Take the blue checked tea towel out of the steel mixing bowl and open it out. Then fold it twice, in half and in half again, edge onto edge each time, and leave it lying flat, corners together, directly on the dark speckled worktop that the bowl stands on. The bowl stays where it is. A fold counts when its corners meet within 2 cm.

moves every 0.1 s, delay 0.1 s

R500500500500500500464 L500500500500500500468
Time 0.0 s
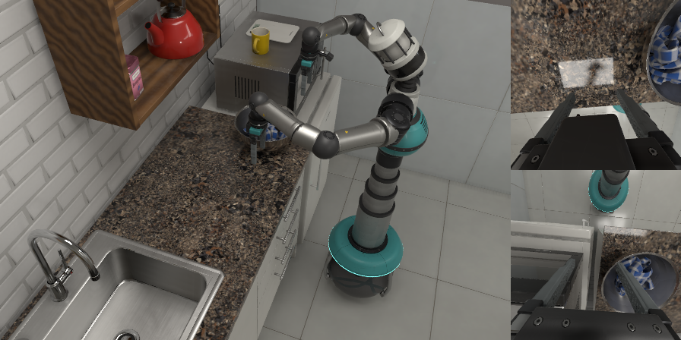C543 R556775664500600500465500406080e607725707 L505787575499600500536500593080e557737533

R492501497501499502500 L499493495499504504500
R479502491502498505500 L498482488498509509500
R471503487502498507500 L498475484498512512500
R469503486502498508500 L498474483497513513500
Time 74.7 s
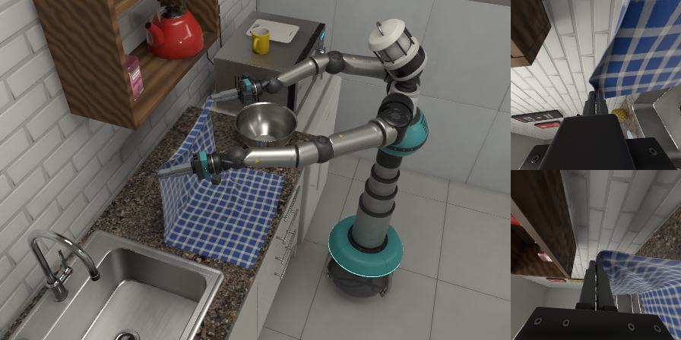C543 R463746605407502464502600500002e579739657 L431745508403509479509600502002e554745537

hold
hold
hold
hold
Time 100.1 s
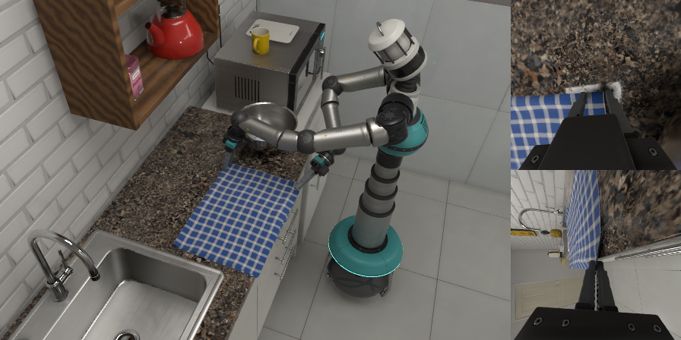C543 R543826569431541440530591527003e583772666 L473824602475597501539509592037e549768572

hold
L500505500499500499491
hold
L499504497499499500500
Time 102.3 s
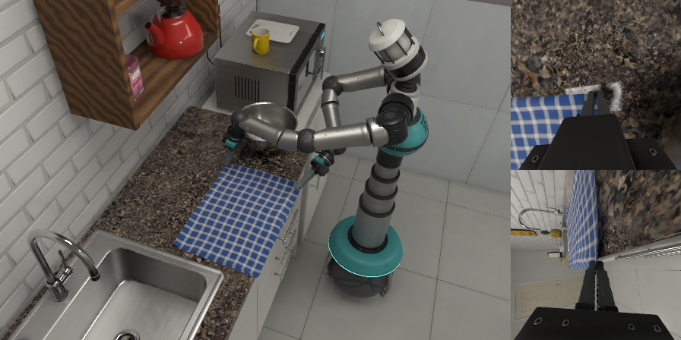C543 R543826569431541440530591527003e583772666 L473824602475597501539510592006e548767573

R499499500 L501503498
R499497500 L501500498
R500496500 L502497499
R500495501 L501494500
R499492503 L500489500501500501500
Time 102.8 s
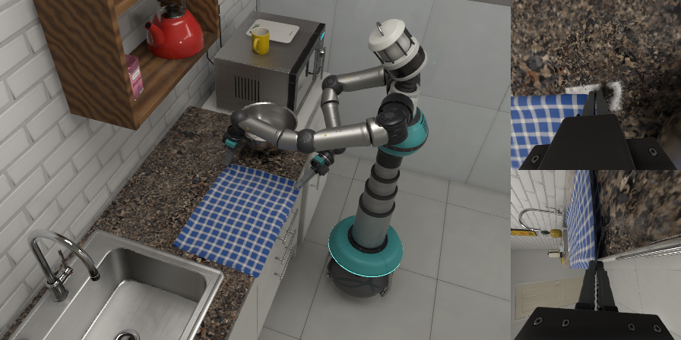C543 R543825569431541440531591527003e583771666 L473823602476597500539510592003e548767572

R498488504500501500500 L499485500502500502500
R498485507499502501500 L497481501506500504500e499496481
R498484509499503501500 L495478501509501506500e501498474
R498489507499502501500 L497484500506501504500
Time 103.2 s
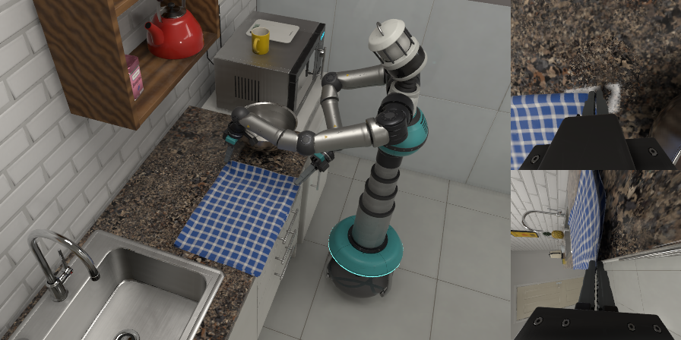C543 R542819572429540441530592526003e582768669 L472815602471596506539506592003e548766565

L500495500502500501500
hold
hold
hold
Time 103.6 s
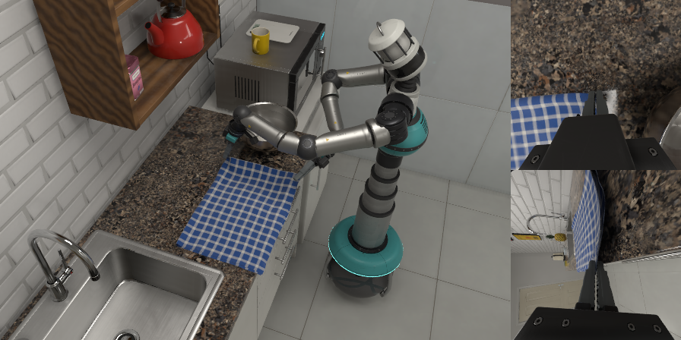C543 R542817573429539442530592525003e582767670 L472813602469595509539504592003e548766563

R500500500
hold
R500498501 L499497500501500500500
R497487506499502502500e499492504 L495486503504500502500
R495475512498505503500e499487509 L492473505507500503500
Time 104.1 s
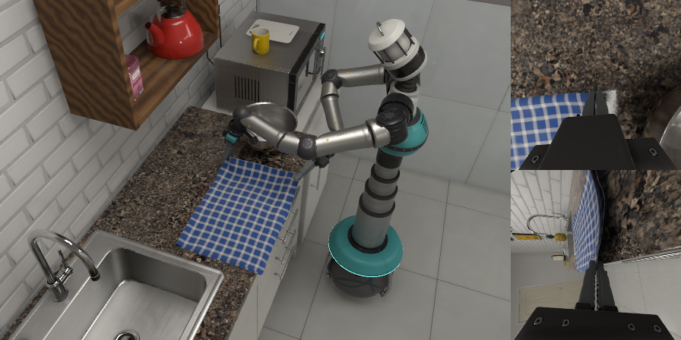C543 R541815574428538442529593524003e582766670 L471811603468594512539502592003e548765563

R494468515498506503500e499484510 L491466507509500503500
R493466515498505504500e500484511 L491464509509500504500
R492463514497505504500e500481511 L491462511508500504500
R493460513496505504500 L492460513508499504500
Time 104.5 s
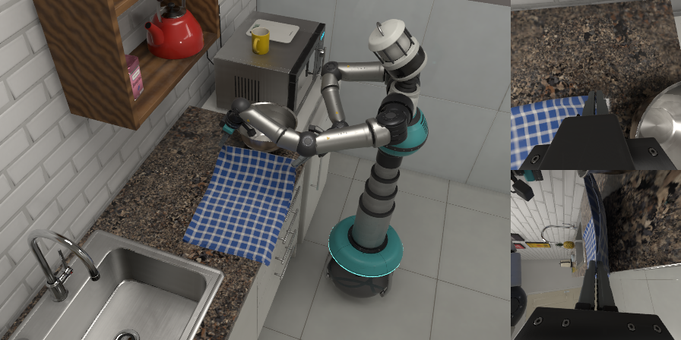C543 R538800580421532447526595518003e582758675 L467795606463590524539492592003e547760563

R494459513497504505500 L493460514507499504500
R494460512497504505500 L494460513507500503500
R497461511497503504500e502479510 L497461511506500503500
R500461509498502504500 L500462510505499503500
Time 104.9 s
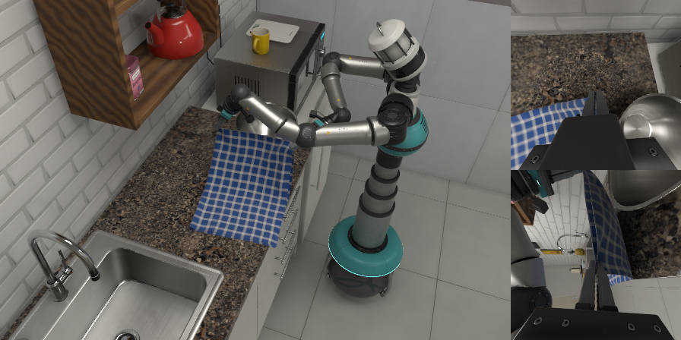C543 R536781586416524451521597512003e583750680 L465775612458584533539484591003e546753566

R501461509498502503500 L501462509505499502500
R502462509498501503500 L501462509505499502500
R502462508498501504500e506477509 L501462509505499502500
R502465507498501503500 L501465509504500502500
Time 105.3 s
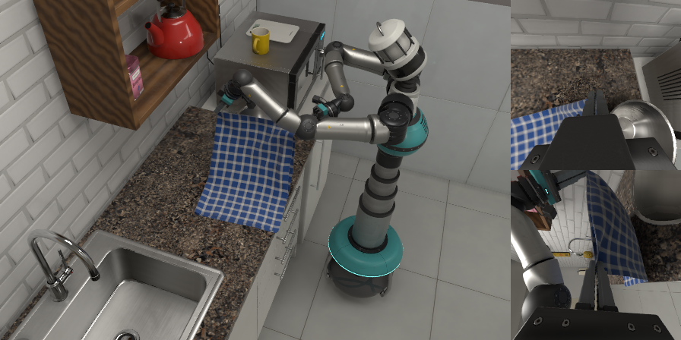C543 R536766589415519452516598510003e585740684 L466761616455581538538479590003e546745568

R501478505499501502500 L501478505502500501500
L500493502
hold
hold
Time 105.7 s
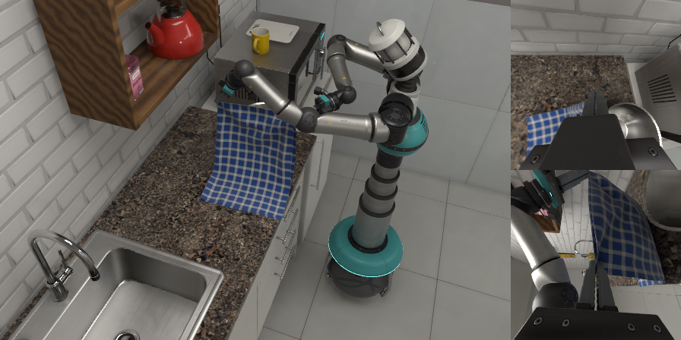C543 R536761590414517452515598509003e586737685 L466755617454580539538478590003e546741570

hold
hold
hold
hold
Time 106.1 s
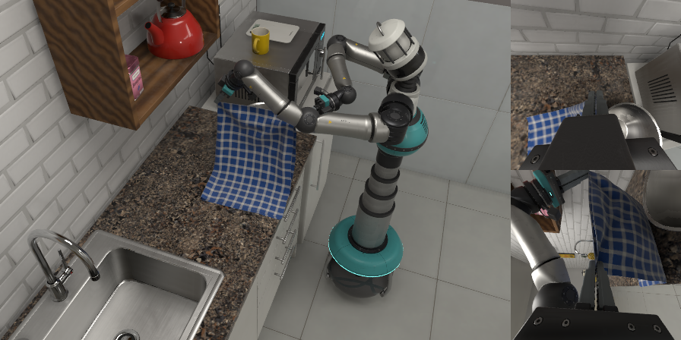C543 R537761590414517452515598509003e586737685 L466755617454580539538478590003e546741570

hold
hold
hold
hold
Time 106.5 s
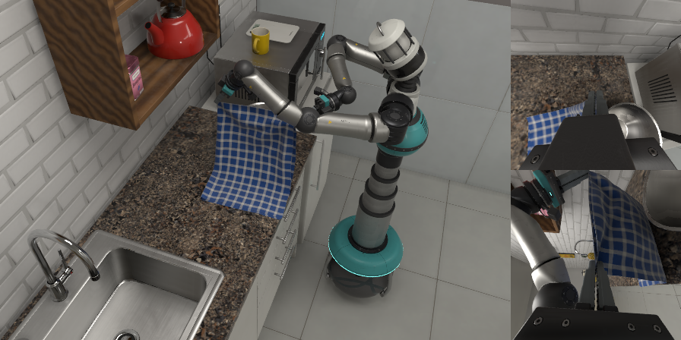C543 R537761590414517452515598509003e586737685 L466755617454580539538478590003e546741570

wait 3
R498494501 L497492502501499501500
R495489502499500501500 L495484503502499503500
R493486503499500502500 L494481504502499504500
R493487503499500502500 L493481503502499504500
